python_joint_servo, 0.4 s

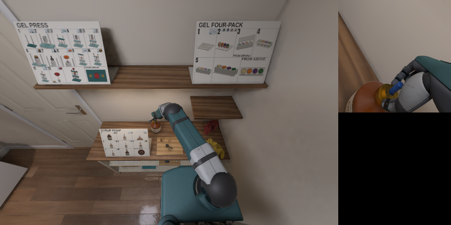R joints -25 79 67 -3 3, 670 300 991, -2 3 -100, 93 37 -1, 20, tips 14 23 124, 15 71 125, 7 44 70. Torso joints 966. Base. Camera 16 171 1912, 63 -1 -78, -2 -100 0
arm.servo_j([-0.431, 1.384, 1.173, -0.051, 0.061])
arm.gripper.move(0.020)
arm.move_thumb(0.014, 0.023, 0.124)
arm.move_index(0.015, 0.071, 0.125)
arm.move_middle(0.007, 0.044, 0.070)
torso.move(0.966)
base.move(0.000, 0.000, 0.000)

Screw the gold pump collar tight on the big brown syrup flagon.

arm.servo_j([-0.431, 1.386, 1.170, -0.050, 0.061])
arm.gripper.move(0.007)
arm.move_thumb(-0.003, 0.032, 0.125)
arm.move_index(0.033, 0.061, 0.125)
arm.move_middle(0.007, 0.044, 0.069)
